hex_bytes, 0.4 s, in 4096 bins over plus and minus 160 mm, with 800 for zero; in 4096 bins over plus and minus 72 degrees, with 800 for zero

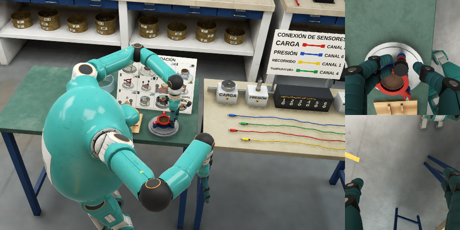R 145 1098 838, 0 100 0, -42 0 91, 126, tips 0 -75 146, 12 74 147, -12 74 147. L 54 1177 1295, 0 100 0, -20 0 -98, 34, tips 0 26 146, 12 -24 147, -12 -25 147. Base. Camera 1260, 3 66 75, 100 -4 0

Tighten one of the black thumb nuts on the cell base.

8008008008008008000008008008008008008008008008008137F47F78037FC2F7BAB800800800800800800800800800800800800
